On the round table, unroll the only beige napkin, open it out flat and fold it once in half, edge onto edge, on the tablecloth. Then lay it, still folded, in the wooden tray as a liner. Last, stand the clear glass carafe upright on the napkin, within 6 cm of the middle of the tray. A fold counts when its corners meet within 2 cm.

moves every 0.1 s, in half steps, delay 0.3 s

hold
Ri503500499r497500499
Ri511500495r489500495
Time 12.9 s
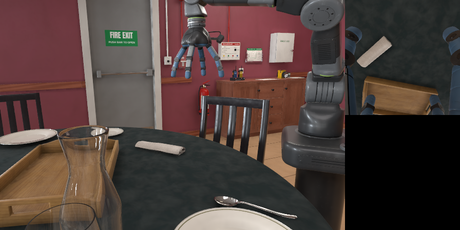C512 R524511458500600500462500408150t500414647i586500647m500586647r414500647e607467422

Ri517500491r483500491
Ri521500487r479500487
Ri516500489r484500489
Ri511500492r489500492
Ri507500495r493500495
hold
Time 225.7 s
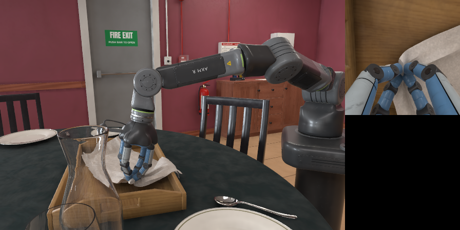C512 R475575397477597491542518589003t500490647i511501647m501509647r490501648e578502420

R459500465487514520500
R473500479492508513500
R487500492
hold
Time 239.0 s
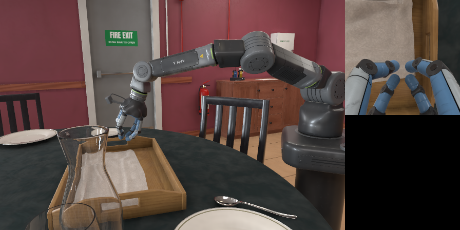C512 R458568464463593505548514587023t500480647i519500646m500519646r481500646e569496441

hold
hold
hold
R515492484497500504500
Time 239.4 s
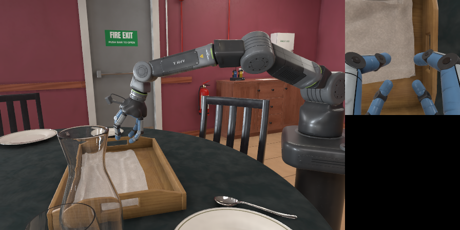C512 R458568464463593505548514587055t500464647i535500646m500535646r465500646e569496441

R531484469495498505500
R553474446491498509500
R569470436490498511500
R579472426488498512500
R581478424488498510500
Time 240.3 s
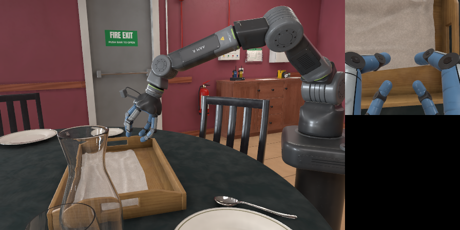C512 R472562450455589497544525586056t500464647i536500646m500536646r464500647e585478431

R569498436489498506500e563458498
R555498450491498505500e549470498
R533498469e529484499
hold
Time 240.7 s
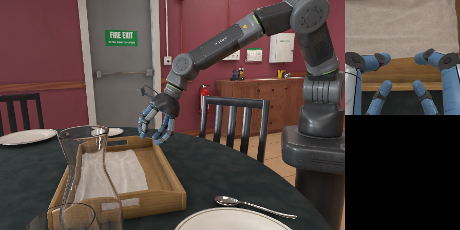C512 R486560437451586490541534585056t500464647i536500646m500536646r464500647e598467429

hold
hold
hold
R513504506504500490500t500494500i506500500m500506500r495500500
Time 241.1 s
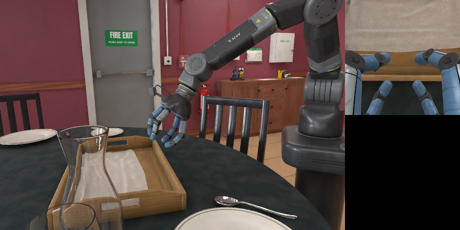C512 R493560430449585486540538584056t500464647i536500646m500536646r464500647e605463429

R529510511505500483500t500489500i511500500m500511500r489500500
R548516518507500471500t500484500i516500500m500516500r484500500
R561522524510500463500t500483500i518500500m500518500r482500500
R569524525511500457500t500483500i519500500m500519500r481500500
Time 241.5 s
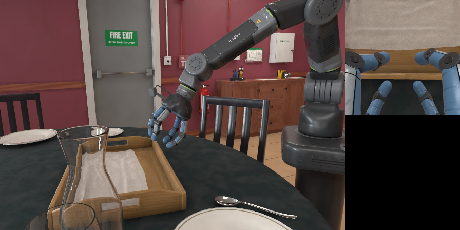C512 R494560431451586487541536584062t500461647i539500646m500538646r462500647e605463429

R571526526511500455500t500483500i519500500m500519500r481500500
R563532524511500457500t500484500i518500500m500519500r481500500
R553542521510500463500t500482500i518500500m500518500r482500500
R540556517508500473500t500484500i518500500m500518500r483500500
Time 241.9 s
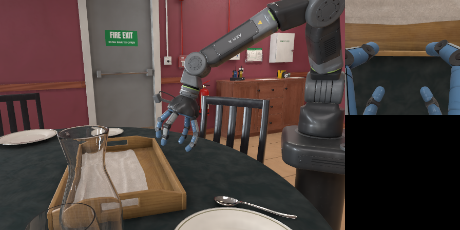C512 R505564435471595491547522586104t500440647i560500647m500560647r440500647e605465426

R527566510505500483500t500491500
R515568506504500488500t500494499
R508560503501500492500t500496499r499500500
R504540501t500498500
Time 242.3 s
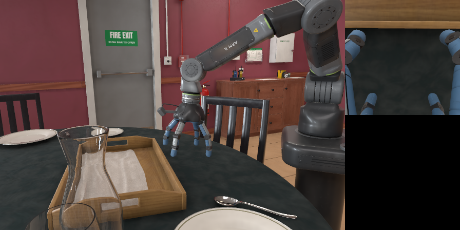C512 R515572438490599497550507586150t500418647i584500647m500584647r417500647e602469423

R502520500500500498500m500499500
Rt500501500
hold
hold
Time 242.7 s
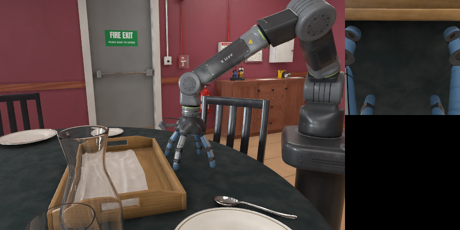C512 R516582439495600498550504587150t500413647i586500647m500587647r414500647e597474422

R490500498
R481500495
R471500493
R465498492
R451498492500502502500
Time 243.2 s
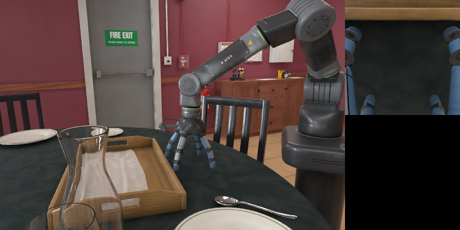C512 R516582439495600498550504586150t500414646i586500647m500586647r414500647e597474421

R435498490499506504500i502497499
R425500488499506506500t500496499
R421500487499508506500i503497498
R419500487t500494499i504497498
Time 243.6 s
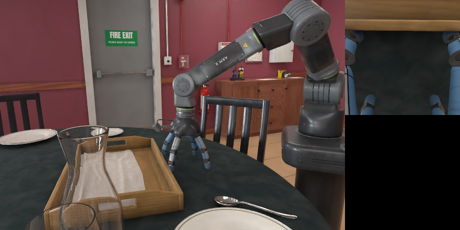C512 R511582438496600498550504587150t500417647i584502648m500586647r414500647e593478421

R417498487499508506500t500494498
R415498488i504498498
R417498487499508506500t500494497i504498498
R417498489497508506500t500494497
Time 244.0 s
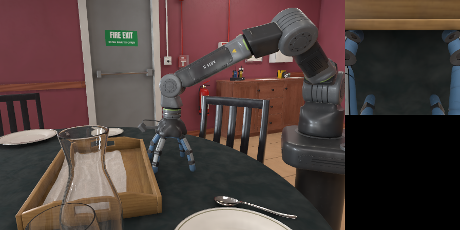C512 R499582436494600498552505585150t500417648i584501647m500586647r414500647e586485422

R419498487497508506500i504498498
R425500490499506506500t500494497i504498498
R437500490499506506500
R453498492i504499499
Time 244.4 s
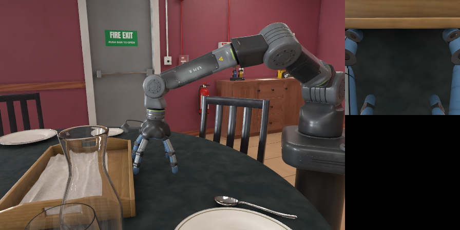C512 R485582433491600498555506583150t500415647i585500646m500586647r414500647e578494426

R468498495
R480498497i502500500
hold
Rt500496499
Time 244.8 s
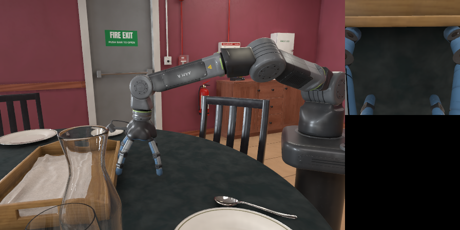C512 R474582432489599498557508582150t500413646i587499646m500586647r414500647e571503431

Ri501499500
Rt500497499i500499500
Ri499500500
Rt500498499
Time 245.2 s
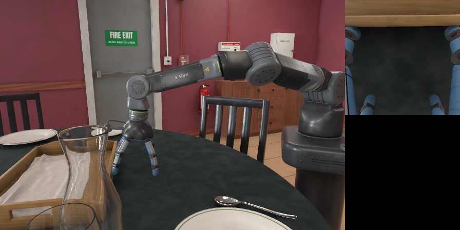C512 R472582431489599498557508582150t500413646i588500646m500586647r414500647e569505432

R506488499
R522472500i499501500
R536454492495510503500t500499500
R544444477487524506500t500502501
R543436458478540511500t500503501
R543432444473552514500
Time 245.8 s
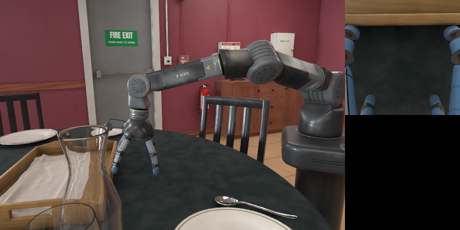C512 R473580431488599498557509581150t500411645i587500646m500586647r414500647e571502431

R543430436469558517500
R543430432467560517500e589426462
R541430432467560517500
R542432430467560517500
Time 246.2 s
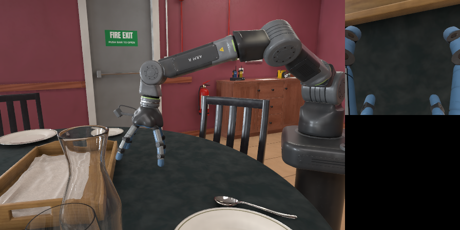C512 R480570425481598490571520567150t500414646i586500646m500586647r414500647e581489425

R538432425467560517500
R535434419467560517500
R528438415462556512500
R522442412453548505500
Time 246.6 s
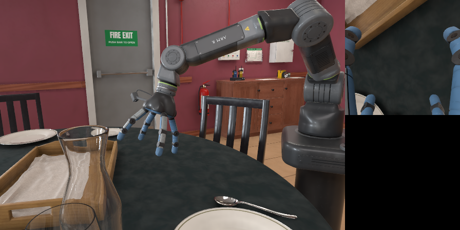C512 R487558413466592481586539532150t500414646i586500646m500586647r414500647e597476419

R514446411445542499500
R509448406439538498500
R508450400439536498500
R504452399438534496500
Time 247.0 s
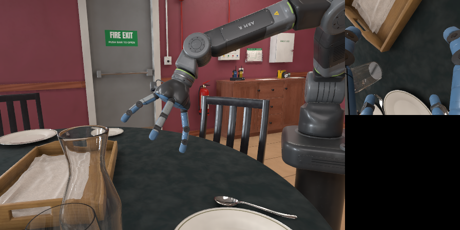C512 R492546399451583474587548492150t500414646i586500646m500586647r414500647e611470416

R505452395438534496500
R502452397438536496500
R505452395439536498500e521496495
R504454399441536499500
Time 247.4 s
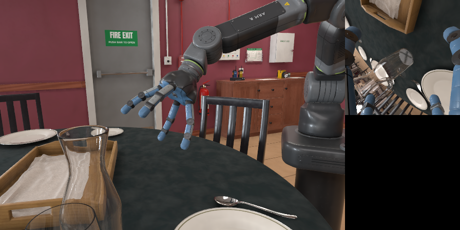C512 R493537381445572458582538456150t500414646i586500646m500586647r414500647e615466418

R504462412448530498500
R503470434460524498500e503496505
R503480456474514500500e496494510
hold
